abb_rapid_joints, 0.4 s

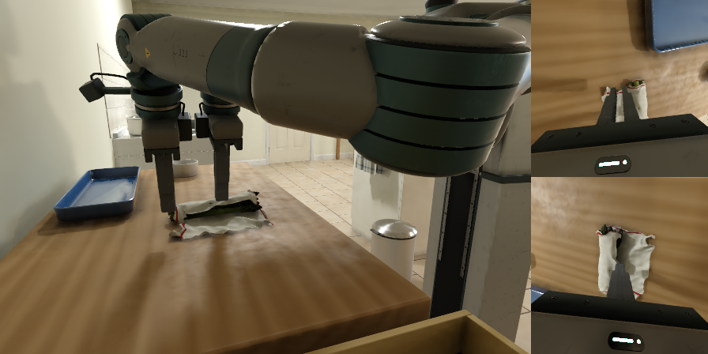R joints 95 -12 -98 73 -87 97 -106, 565 149 56, 6 -25 -97, -18 95 -26, 0. L joints 75 44 -67 96 90 -85 -119, 656 202 64, 7 -34 -94, 18 -92 35, 13. Torso joints 675. Base. Camera 539 742 235, -10 -96 -24, -99 11 -2
T_ROB_R: MoveAbsJ [95.3,-12.1,-97.5,73.2,-87.4,97.4,-106.5], vmax, fine, tool0;
T_ROB_R: g_MoveTo 0.0;
T_ROB_L: MoveAbsJ [75.1,43.8,-67.2,96.1,89.9,-85.1,-119.0], vmax, fine, tool0;
T_ROB_L: g_MoveTo 13.5;
Set_torso [675.4];
Set_base [0.0,0.0,0.0];

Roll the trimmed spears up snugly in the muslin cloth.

T_ROB_R: MoveAbsJ [94.8,-12.0,-97.9,73.1,-87.8,97.0,-106.6], vmax, fine, tool0;
T_ROB_L: MoveAbsJ [75.1,43.8,-67.2,96.2,89.9,-85.1,-119.0], vmax, fine, tool0;
Set_base [0.0,0.1,0.0];
